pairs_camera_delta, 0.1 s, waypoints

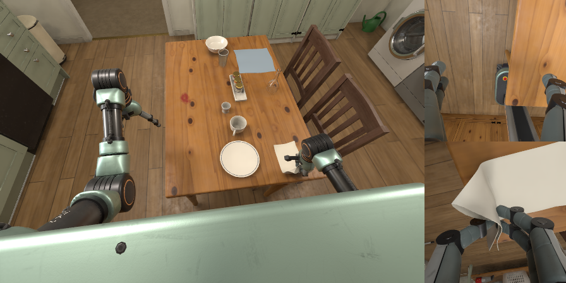R 390 112 779, 22 41 88, 3 -91 42, 0, tips 0 -8 144, 12 9 146, -12 8 146. L -296 -63 720, 0 47 88, 99 -11 6, 126, tips 0 75 145, 12 -74 147, -12 -74 147. Camera 1555, 0 -47 -88

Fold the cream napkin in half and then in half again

R: position x=-6 y=-50 z=+25 rotation rx=-8.5 ry=+0.8 rz=-0.5 thumb thumb_x=+0 thumb_y=+6 thumb_z=-2 index index_x=+0 index_y=-5 index_z=-1 middle middle_x=+0 middle_y=-3 middle_z=-2 | L: position x=+0 y=+0 z=+0 rotation rx=+0.0 ry=+0.1 rz=+0.0
